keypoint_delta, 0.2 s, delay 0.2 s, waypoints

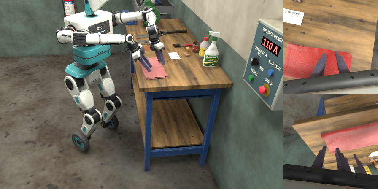R 66 785 1513, 57 82 4, 16 -16 97, 35. L 154 785 1608, 31 94 11, 46 -5 -88, 35. Camera 1763, 1 55 83, 100 -1 0

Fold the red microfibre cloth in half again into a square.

R489511494520488508493502510 L488512442505496484533492494
